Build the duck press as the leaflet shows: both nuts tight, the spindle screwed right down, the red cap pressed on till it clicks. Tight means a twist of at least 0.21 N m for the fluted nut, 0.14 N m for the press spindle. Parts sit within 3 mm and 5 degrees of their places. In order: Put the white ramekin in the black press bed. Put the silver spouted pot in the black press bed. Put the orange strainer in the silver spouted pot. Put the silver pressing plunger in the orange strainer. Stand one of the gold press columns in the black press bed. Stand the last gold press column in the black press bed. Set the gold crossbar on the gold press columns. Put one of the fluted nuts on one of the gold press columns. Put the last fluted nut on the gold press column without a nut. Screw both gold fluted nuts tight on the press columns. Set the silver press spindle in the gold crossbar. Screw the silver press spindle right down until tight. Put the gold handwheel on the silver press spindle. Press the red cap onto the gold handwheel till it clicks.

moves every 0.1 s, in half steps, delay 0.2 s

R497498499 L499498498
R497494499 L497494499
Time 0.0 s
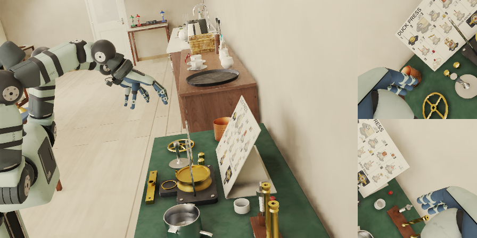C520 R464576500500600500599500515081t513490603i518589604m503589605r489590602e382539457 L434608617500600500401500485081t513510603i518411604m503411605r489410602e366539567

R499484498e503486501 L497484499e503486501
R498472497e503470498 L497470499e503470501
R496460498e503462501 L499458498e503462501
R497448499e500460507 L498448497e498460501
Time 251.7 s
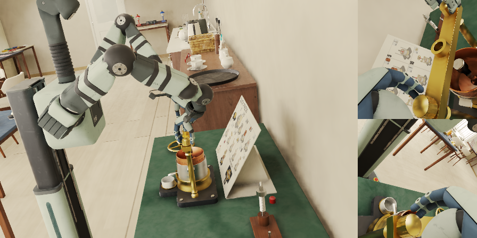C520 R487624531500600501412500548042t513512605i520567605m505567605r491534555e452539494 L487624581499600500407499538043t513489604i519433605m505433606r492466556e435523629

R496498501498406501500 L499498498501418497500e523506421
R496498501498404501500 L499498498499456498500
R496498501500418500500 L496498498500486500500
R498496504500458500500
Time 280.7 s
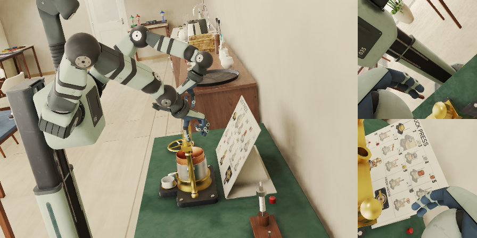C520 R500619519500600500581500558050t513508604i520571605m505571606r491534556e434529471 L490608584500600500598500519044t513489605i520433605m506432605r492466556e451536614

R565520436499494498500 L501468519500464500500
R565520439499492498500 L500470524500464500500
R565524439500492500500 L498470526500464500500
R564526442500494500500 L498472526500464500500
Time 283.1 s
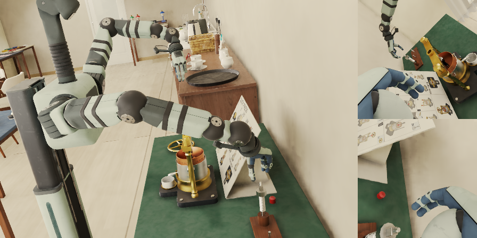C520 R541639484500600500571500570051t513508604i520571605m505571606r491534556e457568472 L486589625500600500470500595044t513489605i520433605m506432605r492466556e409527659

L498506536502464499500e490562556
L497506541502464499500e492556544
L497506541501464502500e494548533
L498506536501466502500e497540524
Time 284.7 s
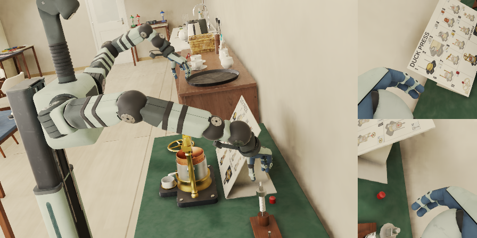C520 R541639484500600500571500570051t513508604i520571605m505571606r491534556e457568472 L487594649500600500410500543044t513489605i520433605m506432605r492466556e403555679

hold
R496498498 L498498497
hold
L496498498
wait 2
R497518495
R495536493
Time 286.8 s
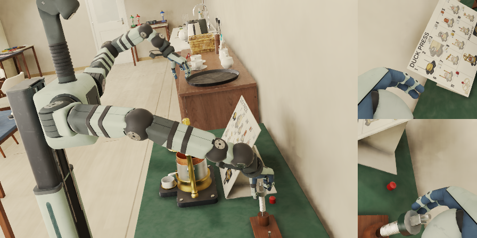C520 R541655483500600500571500570051t513508604i520571605m505571606r491534556e458582474 L487594649500600500410500543044t513489605i520433605m506432605r492466556e402555679

hold
hold
Rt500504500i500496500m500496500
R497498499t500506500i500495500m500495500
Ri500495500m500495500
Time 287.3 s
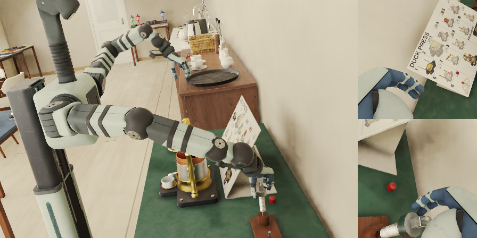C520 R541655483500600500571500570050t513508604i520571605m505571606r491534556e458582474 L487594649500600500410500543044t513489605i520433605m506432605r492466556e402555679

Rt500505500i500495500m500494500
Rt500504500i500495500m500494500
Rt500504500i500495500m500494500
Rt500504500i500495500m500494500
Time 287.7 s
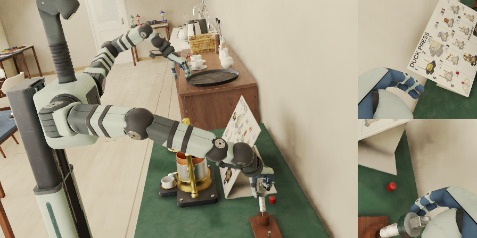C520 R541655483500600500571500570037t513514604i520564605m505563606r491534556e458582474 L487594649500600500410500543044t513489605i520433605m506432605r492466556e402555679

Rt500504500i500495500m500494500
Rt500504500i500495500m500494500
Rt500499500i500495500m500500499
Rt500505499i500498499m500497498
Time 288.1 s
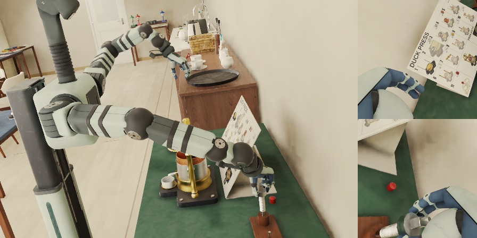C520 R541655483500600500571500570028t513516605i520557606m505557606r491534556e458582474 L487594649500600500410500543044t513489605i520433605m506432605r492466556e402555679

Rt501514497i499496498m500494497r500500498
Rt501520495i499494498m500491497
Rt501515497i499494499m500493498r500500497
Rm499492498
R496494501t501514497r500500498
R496488498t501515496i499493498r500500498
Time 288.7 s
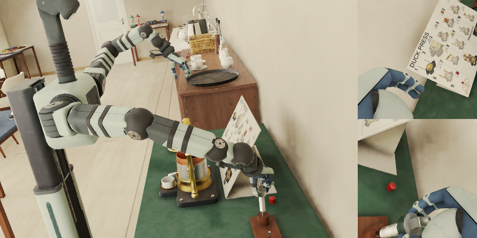C520 R541655483500600500571500570026t513519604i520557605m505557605r491534553e458582474 L487594649500600500410500543044t513489605i520433605m506432605r492466556e402555679

R496478498t501516496i499492498m500491497r500500498
R494468499t501518495i499491497m500490496r500500498
R494460499t501520494r500501498
R497456499r500501498
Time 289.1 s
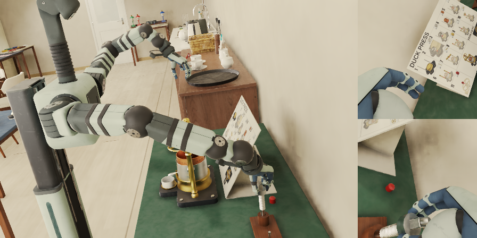C520 R541652483500600500571500570025t513519604i520557605m505556606r491534550e458578473 L487594649500600500410500543044t513489605i520433605m506432605r492466556e402555679

R497454499r500501498
R496458501
R496466501
Rt501519495r500501499
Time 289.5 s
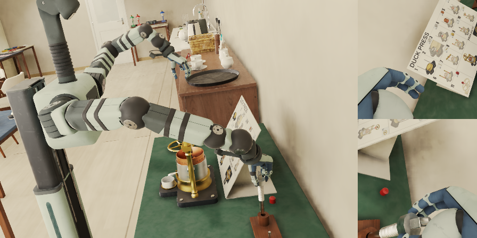C520 R541643483500600500571500570025t513519604i520557605m505556605r491535548e457571472 L487594649500600500410500543044t513489605i520433605m506432605r492466556e402555679

hold
hold
hold
R487468513500490500500
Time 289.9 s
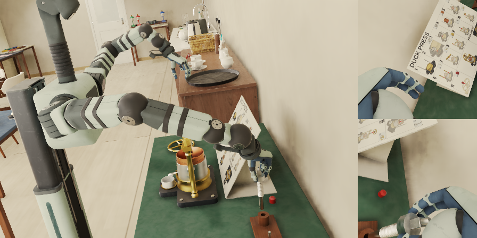C520 R541641483500600500571500570025t513519604i520557605m505556605r491536547e457570472 L487594649500600500410500543044t513489605i520433605m506432605r492466556e402555679

R477438530500478500500
R466420543499470498500
R455416550500466500500
R449420557500466500500
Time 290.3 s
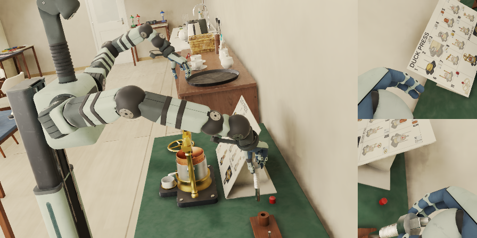C520 R537631489501600500561500580025t513519604i520557605m505556605r491536547e455560472 L487594649500600500410500543044t513489605i520433605m506432605r492466556e402555679

R449424559500466500500
R449426567500466500500
R448432572501466502500
R446438573501466502500e484462516
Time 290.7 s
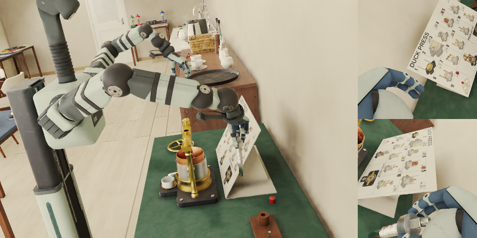C520 R526614502501600500538500593025t513519604i520557605m505556605r491536547e449545474 L487594649500600500410500543044t513489605i520433605m506432605r492466556e402555679

R446442573500466500500e485466517
R443446576500464500500e487466523
R443450576500466500500e488470525
R440456575500466500500
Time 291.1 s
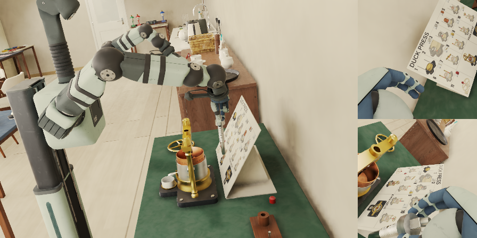C520 R514601519501600500512500599025t513519604i520557605m505556605r491536547e445536478 L487594649500600500410500543044t513489605i520433605m506432605r492466556e403555679

R437462575500466500500
R437468577500468500500
R434472581500468500500
R436478580501478502500
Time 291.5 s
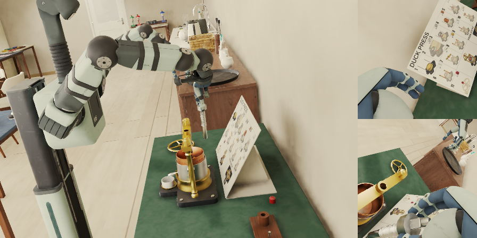C520 R501593537501600499486501599025t513519604i520557605m505556605r491536547e441529485 L487594649500600500410500543044t513489605i520433605m506432605r492466556e403555679

R438484576501490502500
R450496561500496500500
R464506546
R480506524
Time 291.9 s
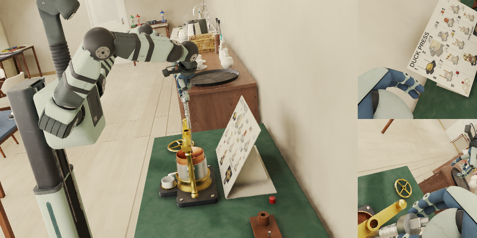C520 R488591554501600499475501597025t513519604i520557605m505556605r491536547e439524491 L487594649500600500410500543044t513489605i520433605m506432605r492466556e403555679

hold
R498498497
hold
hold
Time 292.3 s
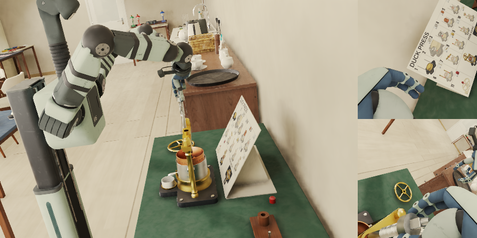C520 R486592557501600499475501597025t513519604i520557605m505556605r491536547e438524493 L487594649500600500410500543044t513489605i520433605m506432605r492466556e403555679

R501504497
R502510496
R502506496
hold
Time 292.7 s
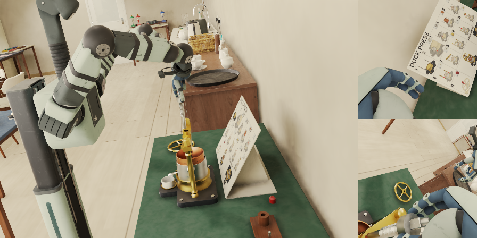C520 R487593557501600499475501597025t513519604i520557605m505556605r491536547e439524493 L487594649500600500410500543044t513489605i520433605m506432605r492466556e403555679

hold
hold
hold
R497504499
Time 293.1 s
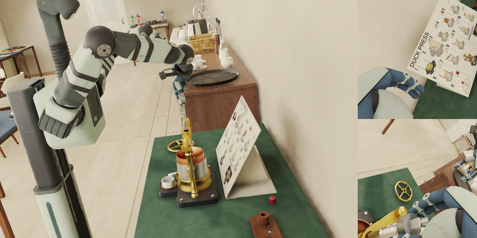C520 R487594557501600499475501597025t513519604i520557605m505556605r491536547e439525493 L487594649500600500410500543044t513489605i520433605m506432605r492466556e403555679

R499508498
R499510498
R496508498
Rt500520494
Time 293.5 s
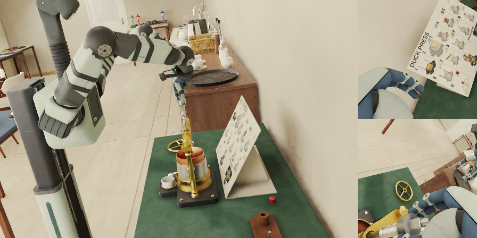C520 R487595557501600499475501597025t513519604i520557605m505556605r491536547e440525493 L487594649500600500410500543044t513489605i520433605m506432605r492466556e403555679

R496498498
hold
hold
R496508498502500499500
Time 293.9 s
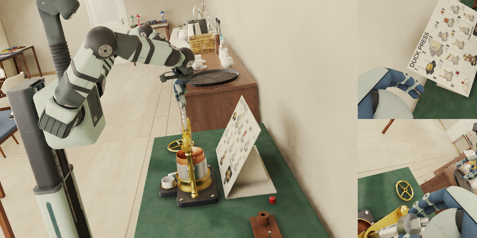C520 R487596557501600499475501597025t512519604i520557605m505556605r491536547e440525493 L487594649500600500410500543044t513489605i520433605m506432605r492466556e403555679

R495518496
R497526495502500499500
R498528497
R498530497
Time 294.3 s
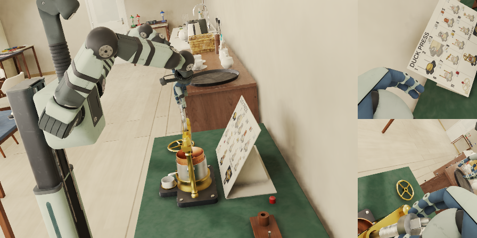C520 R487601557501600500475500597025t512519604i520557605m505556605r491536547e441526493 L487594649500600500410500543044t513489605i520433605m506432605r492466556e403555679

R498528497
R496520498
R496512498
R498506497
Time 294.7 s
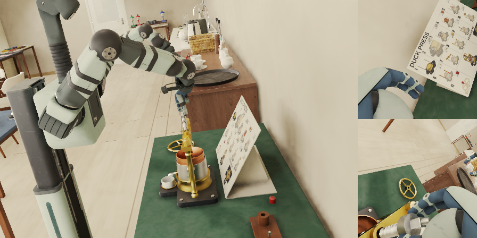C520 R487607557501600500475500597025t512519604i520557605m505556605r491536547e443528494 L487594649500600500410500543044t513489605i520433605m506432605r492466556e403555679

hold
hold
hold
R498500497500540500500
R498500497501582502500
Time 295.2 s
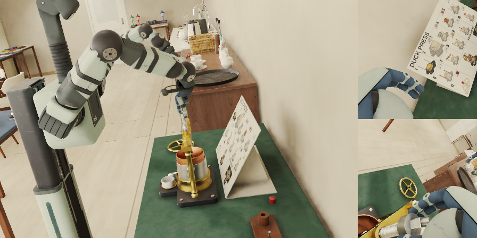C520 R487608557501600501475500597025t512519604i520557605m505556606r491536547e443528494 L487594649500600500410500543044t513489605i520433605m506432605r492466556e403555679

R496500498502594499500e461468485
R496500498502594499500t503519495
R498498497500596500500
R496500498501594502500
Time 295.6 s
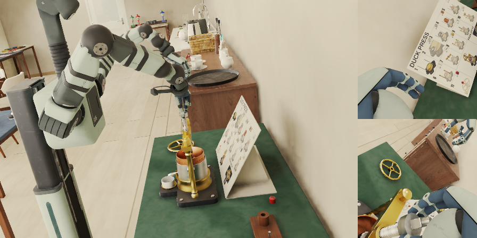C520 R487608556502600501540499592025t510520604i520557605m505557606r491536547e434521492 L487594649500600500410500543044t513489605i520433605m506432605r492466556e403555679

R496500498502594499500
R496500498500594500500
R496500498500594500500
R496500498500594500500e491506586
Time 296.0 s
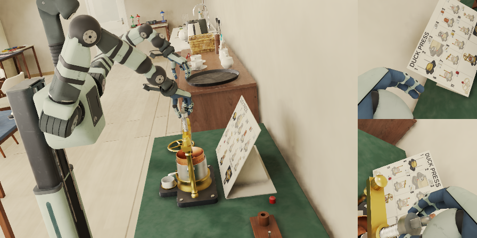C520 R487608556501600500587499550025t511520604i520557605m505557606r491536547e426514506 L487594649500600500410500543044t513489605i520433605m506432605r492466556e403555679

R496500498502596499500t504519495i498490498m500489496e522524565
R496500498502588499500e541536549
R494500499500556500500
R494500499501520502500
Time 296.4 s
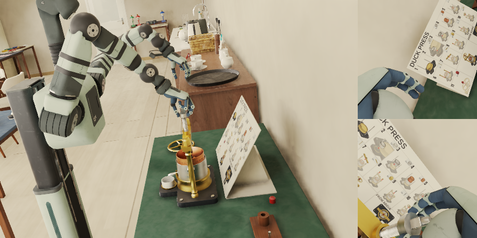C520 R487608556502600500598498481025t512520604i520557605m505557606r491536547e428518521 L487594649500600500410500543044t513489605i520433605m506432605r492466556e403554679

hold
R494500499500500500500
hold
Rt502514496i499492497m500492497
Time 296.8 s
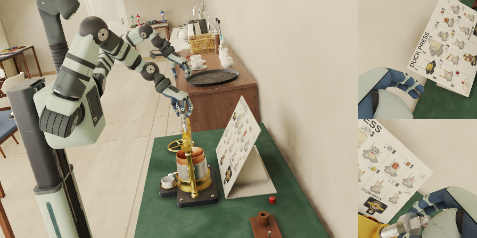C520 R487608556502600500594499465025t513520604i520558606m505557605r491536547e429519522 L487594649500600500410500543044t513489605i520433605m506432605r492466556e403555679

R497500499t501505499i500497499m500497499
R497502499500496500500t500499500i500501500m500501500
R497502499499490503500
R497502499499478503500t500499500
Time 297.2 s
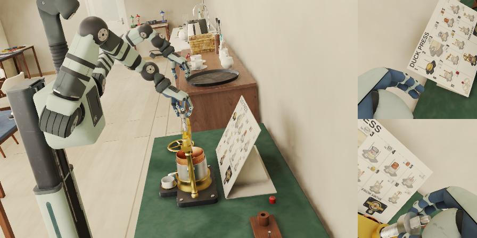C520 R487608556502600500594498465026t513519604i520558605m505557606r491536547e429519522 L487594649500600500410500543044t513489605i520433605m506432605r492466556e403555679

R499500498499446503500t500499500i500501500m500501500
R498500497499414503500t500497500i500503500m500502500e517494404
R497500495500400500500t500494500i500506500m500507499r500499502
R498498497502398499500t500491500i500508500m501511499r500498505
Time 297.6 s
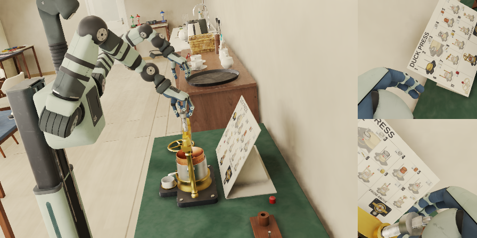C520 R487608557499600499600501496030t513518604i520560606m505560606r491536547e431517510 L487594649500600500410500543044t513489605i520433605m506432605r492466556e403555679

R499498498502398499500i500508500m501510499r500498505
R499500498500398500500i500505500m501505500r500499505
R499498498500398500500m500501500r500500504
R498498497500398500500
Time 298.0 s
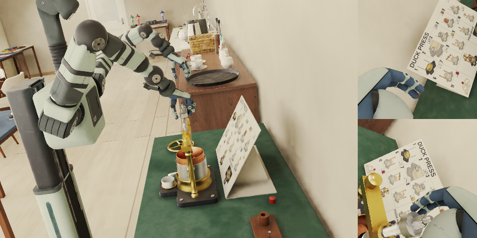C520 R486609556500600500574500567048t513509604i520569606m505571605r491534552e436523488 L487594649500600500410500543044t513489605i520433605m506432605r492466556e403555679

R498498497500398500500
R499498498500398500500
R499500498500398500500
R496500498501400502500
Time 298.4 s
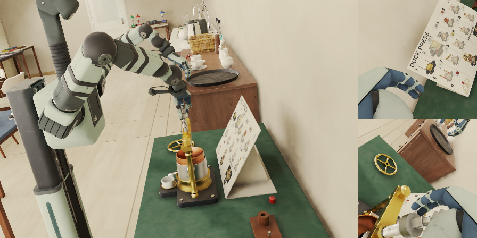C520 R487608556500600500505500600050t513508604i520570606m505571605r491534555e443530486 L487594649500600500410500543044t513489605i520433605m506432605r492466556e403555679

R496500498501398502500
R496500498500398500500
R496500498500400500500
R496500498500400500500
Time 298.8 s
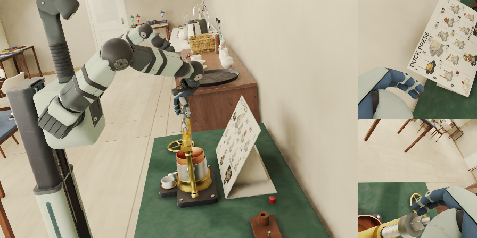C520 R487608556500600500432500574050t513508604i520570606m505571605r491534555e452537500 L487594649500600500410500543044t513489605i520433605m506432605r492466556e403555679

R497500495500398500500
R497498495498406501500e504528577
R496498498497442499500
hold
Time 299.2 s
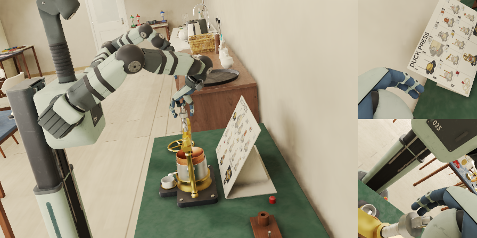C520 R487608556499600500400499496050t513508604i520570606m505571605r491534555e454544517 L487594649500600500410500543044t513489605i520433605m506432605r492466556e403555679

hold
hold
hold
hold
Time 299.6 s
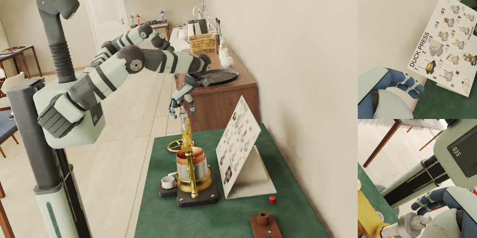C520 R487608556500600500401500489050t513508604i520570606m505571605r491534555e454544520 L487594649500600500410500543044t513489605i520433605m506432605r492466556e403555679

Rt500504500i500497500m500497500
Rt500506500i500495500m500495500
Rm500495500
Rt500505500i500495500m500495500
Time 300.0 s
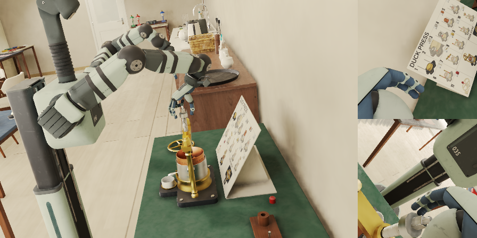C520 R487608556500600500401500489044t513511604i520568606m505568605r491534555e454544520 L487594649500600500410500543044t513489605i520433605m506432605r492466556e403555679

Rt500504500i500495500m500495500
Rt500504500i500494500m500495500
Rt500504500i500494500m500495500
Rt500504500i500494500m500495500
